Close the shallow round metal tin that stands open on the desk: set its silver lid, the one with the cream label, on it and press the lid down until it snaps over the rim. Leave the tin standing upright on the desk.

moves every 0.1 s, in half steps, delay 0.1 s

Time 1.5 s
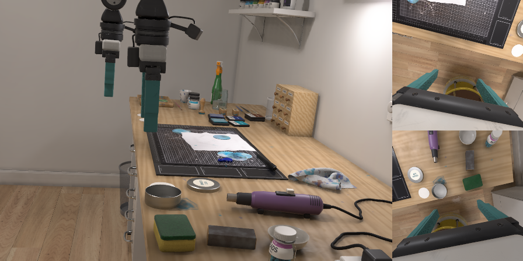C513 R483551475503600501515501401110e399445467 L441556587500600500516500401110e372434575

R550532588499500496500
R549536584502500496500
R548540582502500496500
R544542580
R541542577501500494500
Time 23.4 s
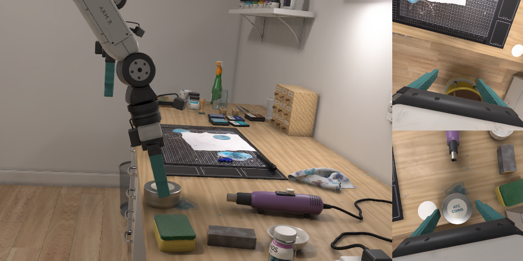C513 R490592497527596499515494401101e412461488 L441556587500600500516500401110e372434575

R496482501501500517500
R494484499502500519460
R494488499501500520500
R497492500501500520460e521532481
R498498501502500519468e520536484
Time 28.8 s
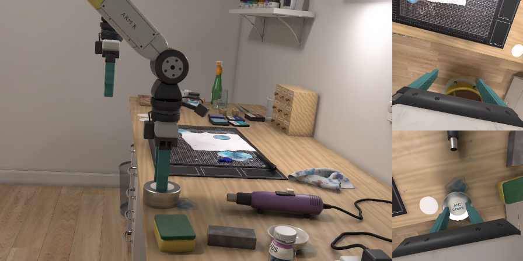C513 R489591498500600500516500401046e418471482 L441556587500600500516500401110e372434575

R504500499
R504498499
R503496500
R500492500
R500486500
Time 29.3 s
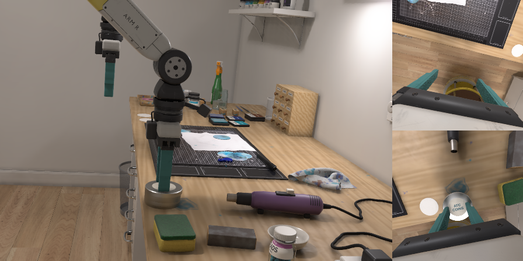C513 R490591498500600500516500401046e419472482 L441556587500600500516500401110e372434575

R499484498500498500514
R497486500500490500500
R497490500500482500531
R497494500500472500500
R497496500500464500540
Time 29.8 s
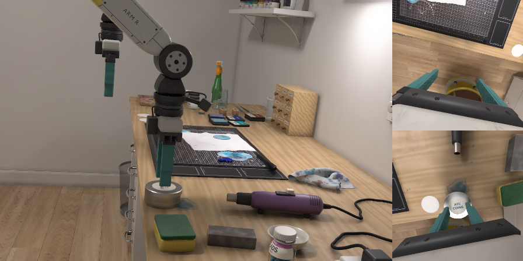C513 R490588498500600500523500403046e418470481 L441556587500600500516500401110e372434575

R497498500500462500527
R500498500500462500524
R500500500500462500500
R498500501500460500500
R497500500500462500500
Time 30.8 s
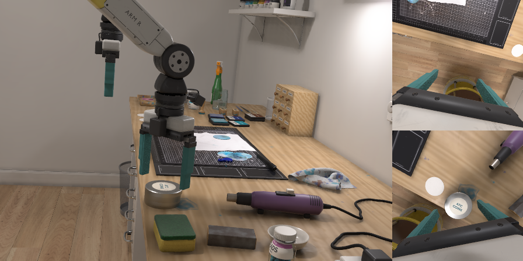C513 R490588498500600500582500442110e419472476 L441556587500600500516500401110e372434575

R497500497500462500500
R498498501502462499500
R498500501502462499500
R498500501500462500500
R497500500500468500500
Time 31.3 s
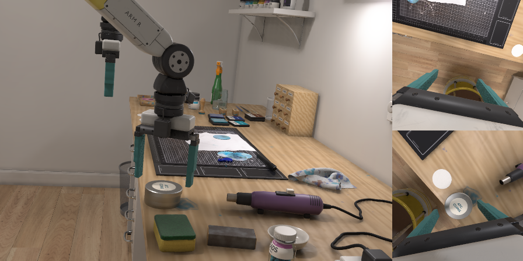C513 R490588498500600500597500475110e419473472 L441556587500600500516500401110e372434575

R497500500500474500500
R497500500500484500500
hold
hold
R497502500500502500493
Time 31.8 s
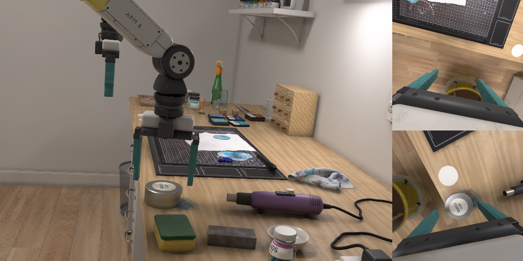C513 R490588498500600500600500495110e419474471 L441556587500600500516500401110e372434575

R497504500500504500500
R497506500499506498500
R498510501499510498500
R497512500500510500500
R497512497500510500500
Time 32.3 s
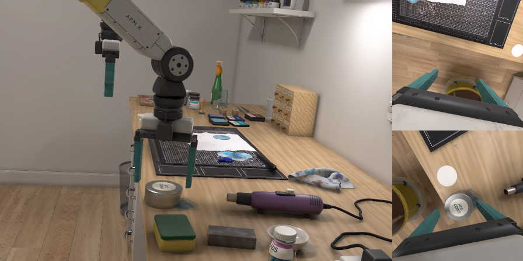C513 R490590498500600500600500491103e420474472 L441556587500600500516500401110e372434575

R499510498
R498508501500504500500
R498504501
hold
hold
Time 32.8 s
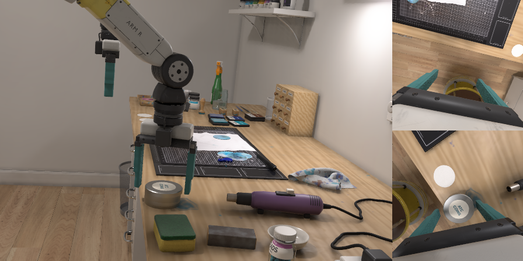C513 R490593498500600500599500485103e420476472 L441556587500600500516500401110e372434575

R497498500502500499491
hold
hold
hold
hold
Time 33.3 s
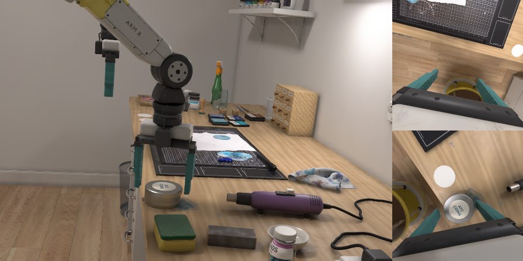C513 R490593498500600500599500485103e420476472 L441556587500600500516500401110e372434575

hold
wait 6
R502498499
hold
R502498499
R500498500
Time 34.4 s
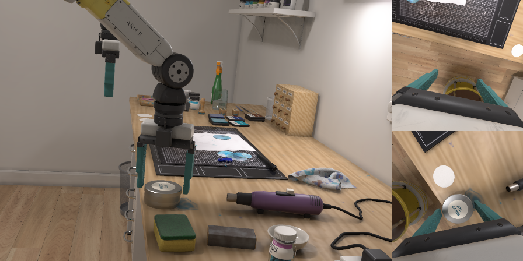C513 R490593498500600500599500485094e420476472 L441556587500600500516500401110e372434575

hold
hold
R496498501
R493498501
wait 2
R497496500
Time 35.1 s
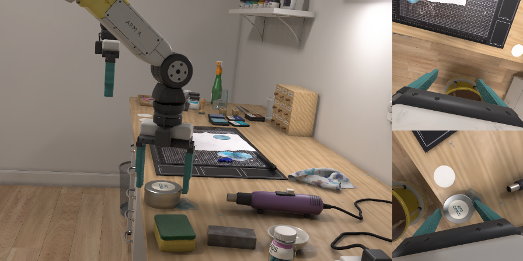C513 R490593498500600500599500485094e420476472 L441556587500600500516500401110e372434575

hold
hold
R502498499
hold
hold
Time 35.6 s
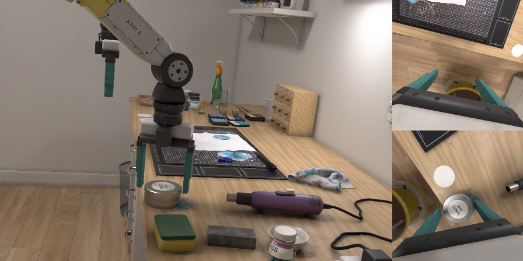C513 R490593498500600500599500485094e420476472 L441556587500600500516500401110e372434575

hold
R496498501
hold
R496498501
R494498499
hold
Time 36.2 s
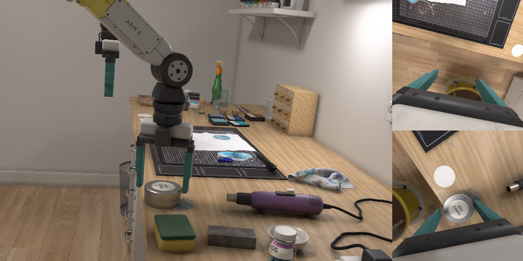C513 R490593498500600500599500485094e420476472 L441556587500600500516500401110e372434575

hold
hold
R500498500
R502496499
R500492500
R500488500
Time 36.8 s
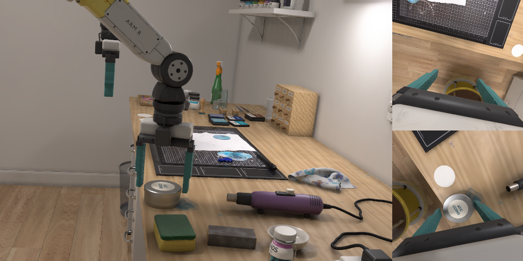C513 R490592498500600500599500485094e420475472 L441556587500600500516500401110e372434575

R498486501
R498486501
R497488500
R497492500
hold
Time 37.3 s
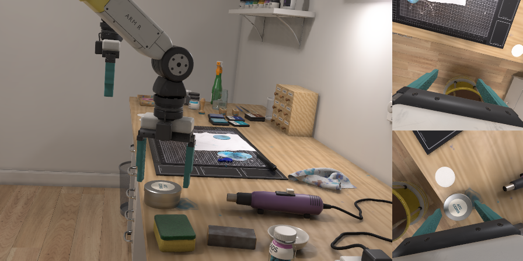C513 R490589498500600500599500485094e419474472 L441556587500600500516500401110e372434575

R498498501500500500460
R498498501500500500460
R497498500500500500460
R497498500500500500460
R499498498500500500477
hold
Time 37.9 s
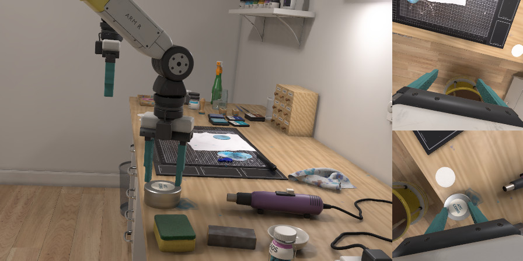C513 R490589498500600500599500485051e419474472 L441556587500600500516500401110e372434575

hold
hold
R497502500
R497506500
R499508498
R499506498
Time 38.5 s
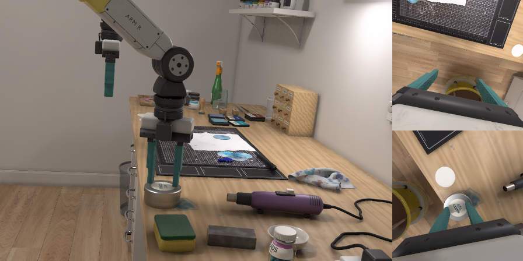C513 R490590498500600500599500485046e419474472 L441556587500600500516500401110e372434575

R497506500
R497506500
R497508500
R497510500
R497514500
R499516498
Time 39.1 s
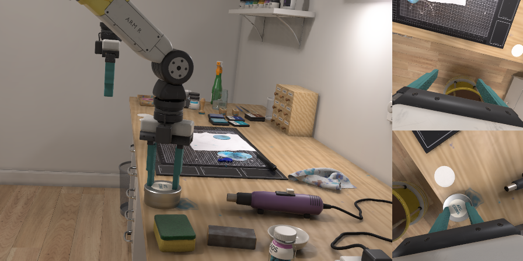C513 R490591498500600500599500485046e420475472 L441556587500600500516500401110e372434575

R497520500
R497524500
R497526500
R497528500
R499530498
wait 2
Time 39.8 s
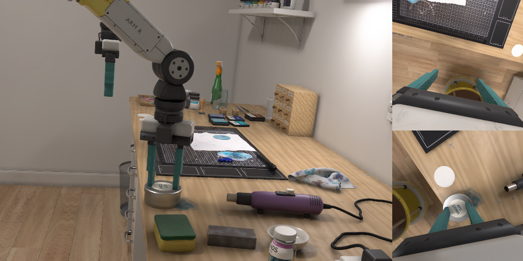C513 R490591498500600500599500485046e420476472 L441556587500600500516500401110e372434575

hold
hold
R497532500
hold
R496534498
R497536500
R496538498
hold
R494540499
R494542499
hold
R494544499500500500500
R496544498
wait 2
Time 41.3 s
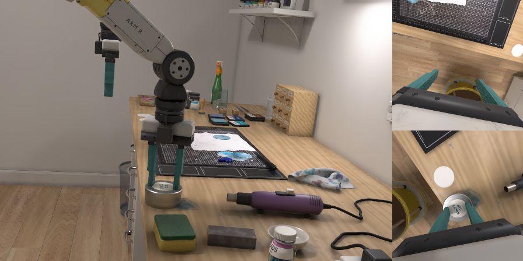C513 R491591498500600500599500485046e421477472 L441556587500600500516500401110e372435575

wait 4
R496540498
R496536498
R496528498
R497520500
R497512500
R499504498
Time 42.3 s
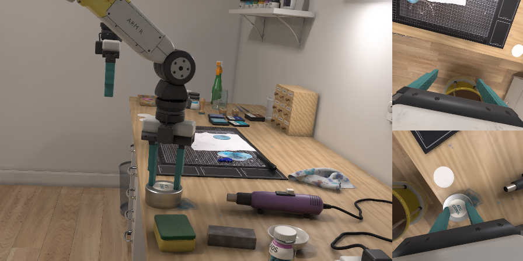C513 R491591498499600500599501485046e420476472 L441556587500600500516500401110e372435575

R497496497
R497490497
R496486498
R496486501500500500540
R496492501500500500540
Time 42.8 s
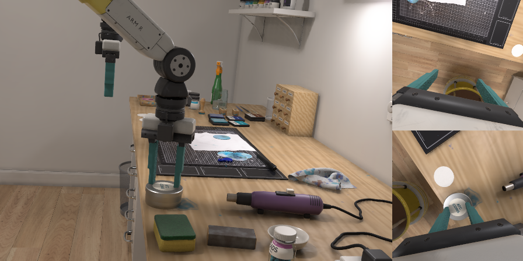C513 R491589497500600500599500485046e420475472 L441556587500600500516500401110e372434575

R498498501500500500540
R498500501500500500540
R497498500500500500540
R497498500500500500540
R499498498500500500522
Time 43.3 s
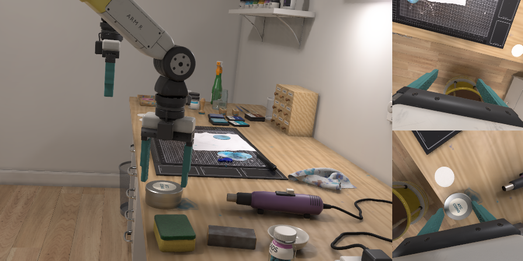C513 R491589498500600500599500485086e420474472 L441556587500600500516500401110e372434575

hold
hold
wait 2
R497502500
R497506500
R497512500
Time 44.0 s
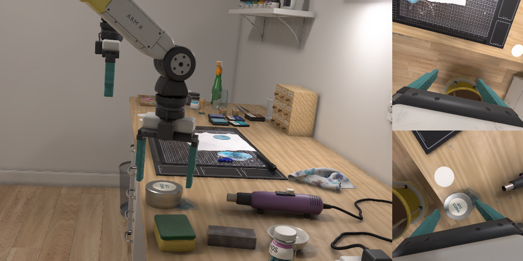C513 R491589498499600500599501485102e420475472 L441556587500600500516500401110e372434575

R498514501
R498512501
R498508501
R498506501
R498504501
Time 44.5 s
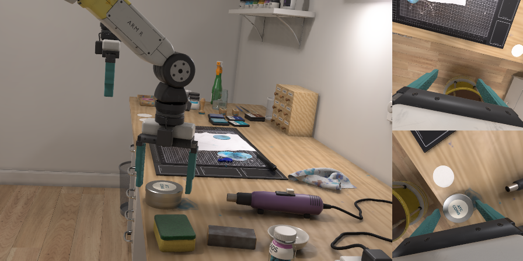C513 R491593498499600500599501485102e421477472 L441556587500600500516500401110e372434575

hold
hold
R497498500500500497464
hold
R497498500500500500500
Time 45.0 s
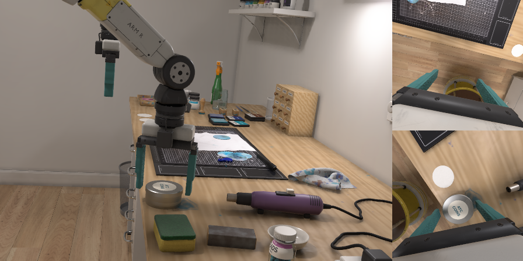C513 R491594498500600500599500485102e421477472 L441556587500600500516500401110e372434575

hold
hold
hold
hold
hold
hold
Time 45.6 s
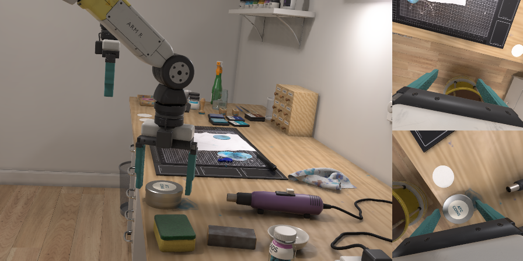C513 R491594498500600500599500485102e421477472 L441556587500600500516500401110e372434575

hold
hold
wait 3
R499494498499502498500
R499492498499506498500
R497486500499508496500
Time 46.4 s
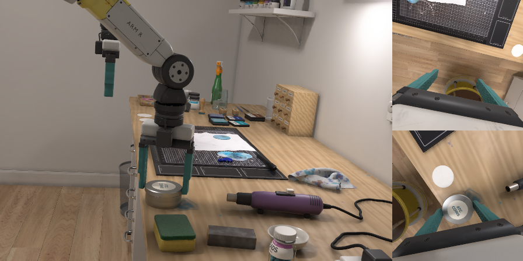C513 R491593498500600499599499484088e420476472 L441556587500600500516500401110e372434575

R497480500499510496500
R497476500498514494500
R499478498499514493500
R500478500499514493500
R497480500499512496500
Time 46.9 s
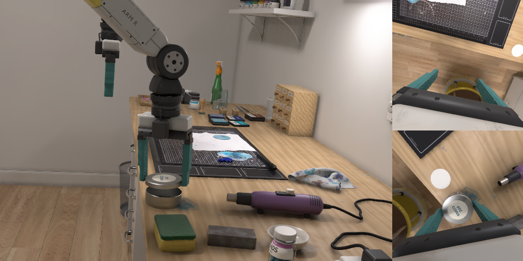C513 R491588498506600498596494473088e418471474 L441556587500600500516500401110e372434575

R496484501499508496500
R498490501500506497500
R500496500499504498500
hold
R497498500
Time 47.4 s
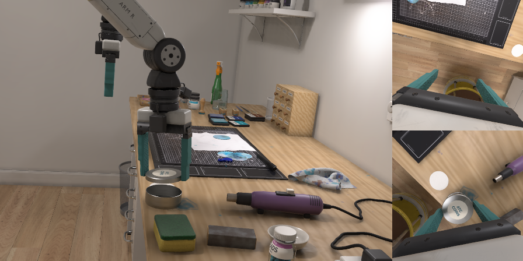C513 R491586498508600497594491466088e416467475 L441556587500600500516500401110e372434575

hold
hold
R497502500
R497508500
R496514501
R496518501500500497500
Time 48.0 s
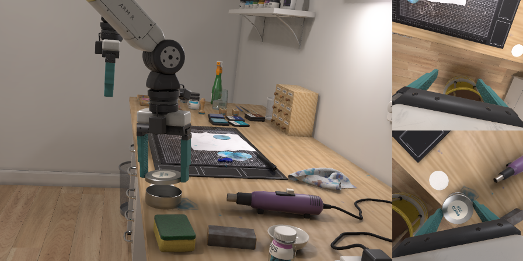C513 R491587498508600497594491467088e416467475 L441556587500600500516500401110e372434575

R496520498
R499518498499500498500
R499514498499500498500
R498510501
R497506500
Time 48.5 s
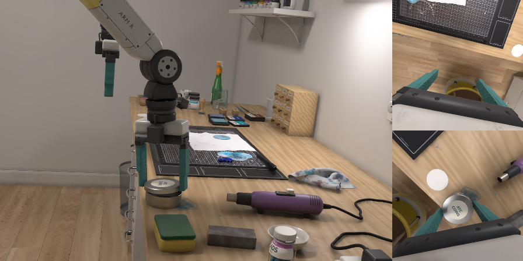C513 R490592498509599496594490466088e417469476 L441556587500600500516500401110e372434575

R500504500
R502502499
R502500499
R500498500
R500498500
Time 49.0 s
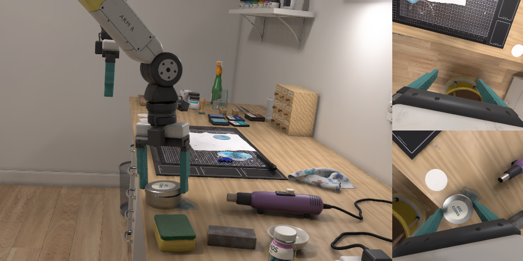C513 R491593498510599496594490467088e418471476 L441556587500600500516500401110e372434575

R502498499
R502500499
hold
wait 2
R500498500
R502498499
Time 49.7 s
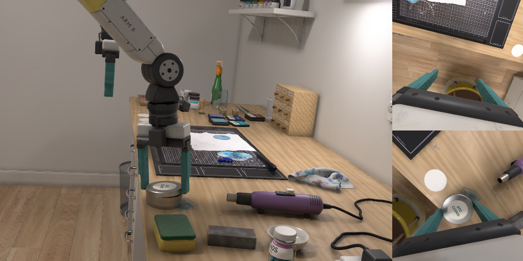C513 R492593498510599496594490467088e418471476 L441556587500600500516500401110e372434575

R502500499501500502500
R502500499503500503500
R500502497501500504500
R499502498501500504500
R500502500502500506500
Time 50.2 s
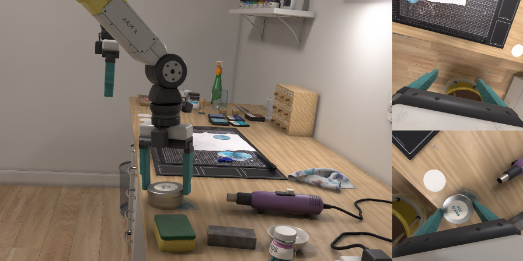C513 R492594497508600497594492467088e419473475 L441556587500600500516500401110e372434575

R499502498502500506500
R499500498501500504500
R498498501501500504500
R498500501502500506500
R498502501502500506500
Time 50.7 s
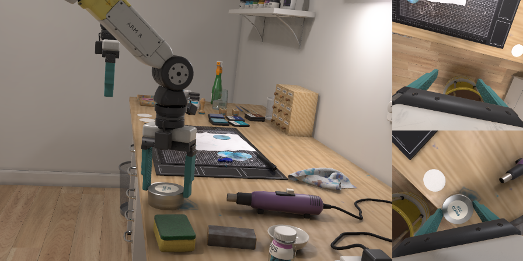C513 R493594497503600499594497467088e421477475 L441556587500600500516500401110e372434575

hold
hold
hold
hold
R499500498
R499504498
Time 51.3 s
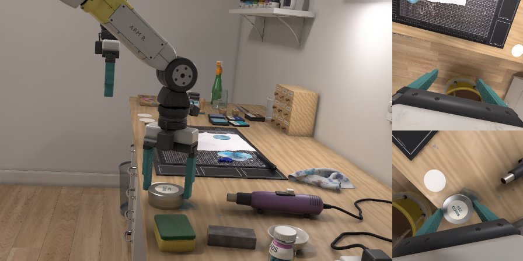C513 R493595497500600500594500467088e421479474 L441556587500600500516500401110e372434575

R499506498
R499506498
R497508500
R497510500
R499512498
hold
R499514498
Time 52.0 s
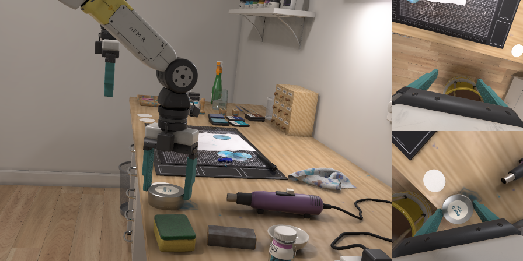C513 R493595497500600500594500467088e422479474 L441556587500600500516500401110e372434575

hold
R497514500
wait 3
R497510500
R496508501
R496504501
R496502501
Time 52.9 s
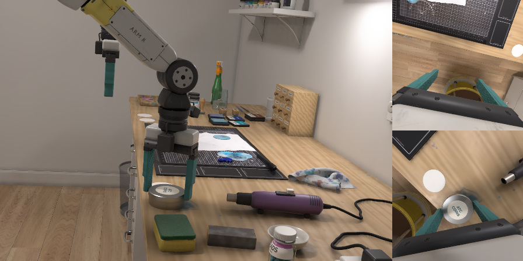C513 R493596497500600500594500466088e422480474 L441556587500600500516500401110e372434575

R496498501
R496496501
R496492501
R497490500
R499490498
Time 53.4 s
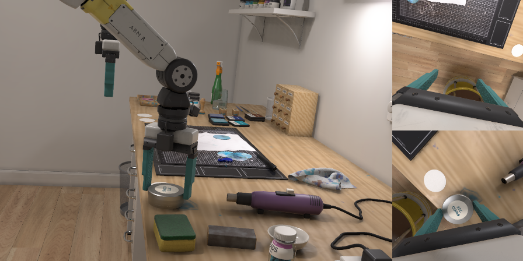C513 R493595498500600500594500467088e422479474 L441556587500600500516500401110e372434575

hold
hold
R498496501
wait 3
R499500498
R499502498
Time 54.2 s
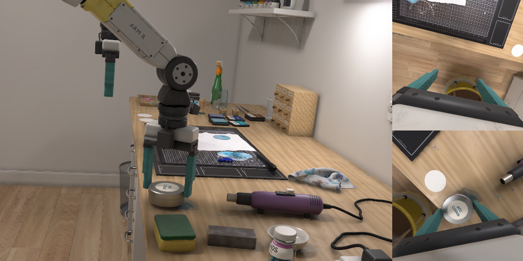C513 R493594498500600500594500467088e421478474 L441556587500600500516500401110e372434575

R497504500
R497504500
R497504500
hold
R497502500
